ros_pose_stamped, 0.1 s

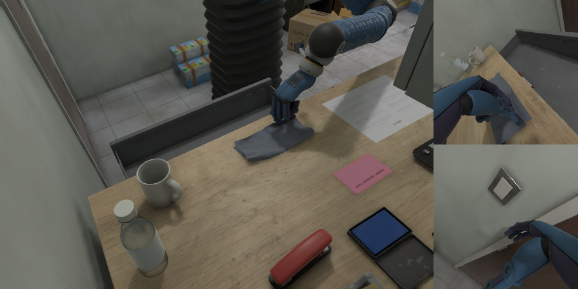R 844 86 516, 0 0 -100, 100 0 0, 116, tips 15 -27 139, 23 111 142, 6 111 142, -11 112 137. L 377 827 181, -4 0 -100, -100 0 4, 13, tips 17 -22 144, 15 -64 142, 6 -34 80, -9 -32 71. Camera 849 1355 777, -29 -65 -71, -87 48 -9
right_pose: {position: {x: 0.8436, y: 0.0864, z: 0.5164}, orientation: {x: -0.707, y: -0.707, z: 0.002, w: 0.000}}
right_gripper: {position: 0.1162}
right_thumb: {thumb_x: 0.0150, thumb_y: -0.0270, thumb_z: 0.1387}
right_index: {index_x: 0.0230, index_y: 0.1107, index_z: 0.1422}
right_middle: {middle_x: 0.0061, middle_y: 0.1110, middle_z: 0.1421}
right_ring: {ring_x: -0.0106, ring_y: 0.1115, ring_z: 0.1375}
left_pose: {position: {x: 0.3774, y: 0.8265, z: 0.1806}, orientation: {x: 0.707, y: -0.707, z: -0.016, w: 0.013}}
left_gripper: {position: 0.0127}
left_thumb: {thumb_x: 0.0167, thumb_y: -0.0215, thumb_z: 0.1445}
left_index: {index_x: 0.0151, index_y: -0.0644, index_z: 0.1419}
left_middle: {middle_x: 0.0060, middle_y: -0.0340, middle_z: 0.0804}
left_ring: {ring_x: -0.0088, ring_y: -0.0317, ring_z: 0.0705}

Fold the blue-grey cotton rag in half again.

right_pose: {position: {x: 0.8436, y: 0.0863, z: 0.5163}, orientation: {x: -0.707, y: -0.707, z: 0.001, w: 0.000}}
left_pose: {position: {x: 0.3780, y: 0.8157, z: 0.1776}, orientation: {x: 0.706, y: -0.707, z: -0.015, w: 0.013}}
left_gripper: {position: 0.0121}
left_thumb: {thumb_x: 0.0146, thumb_y: -0.0180, thumb_z: 0.1444}
left_index: {index_x: 0.0147, index_y: -0.0646, index_z: 0.1420}
left_middle: {middle_x: 0.0060, middle_y: -0.0341, middle_z: 0.0817}
left_ring: {ring_x: -0.0088, ring_y: -0.0317, ring_z: 0.0706}
